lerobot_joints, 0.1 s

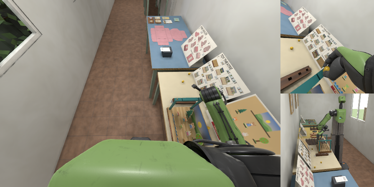R joints -4 42 120 -94 69, 433 -424 1043, 9 -13 -99, 54 -83 16, 13, tips 14 32 124, 24 57 125, 5 62 125, -10 43 55. Torso joints 862. Base. Camera 117 3 1601, 51 2 -86, 3 -100 0
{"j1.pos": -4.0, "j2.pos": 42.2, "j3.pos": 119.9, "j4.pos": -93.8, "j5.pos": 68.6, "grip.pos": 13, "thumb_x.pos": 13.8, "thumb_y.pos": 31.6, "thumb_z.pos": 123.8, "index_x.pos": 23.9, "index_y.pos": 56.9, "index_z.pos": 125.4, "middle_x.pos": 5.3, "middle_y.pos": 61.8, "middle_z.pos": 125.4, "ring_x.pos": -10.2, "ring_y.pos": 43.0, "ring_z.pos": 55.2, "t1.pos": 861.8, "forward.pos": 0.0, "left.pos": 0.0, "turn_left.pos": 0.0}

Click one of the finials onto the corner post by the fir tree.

{"j1.pos": -4.2, "j2.pos": 42.1, "j3.pos": 119.6, "j4.pos": -93.5, "j5.pos": 68.7, "grip.pos": 0, "thumb_x.pos": 13.8, "thumb_y.pos": 30.6, "thumb_z.pos": 123.9, "index_x.pos": 23.9, "index_y.pos": 58.0, "index_z.pos": 125.5, "middle_x.pos": 5.3, "middle_y.pos": 62.9, "middle_z.pos": 125.5, "ring_x.pos": -10.2, "ring_y.pos": 43.1, "ring_z.pos": 55.1, "t1.pos": 861.7, "forward.pos": 0.0, "left.pos": 0.0, "turn_left.pos": 0.0}
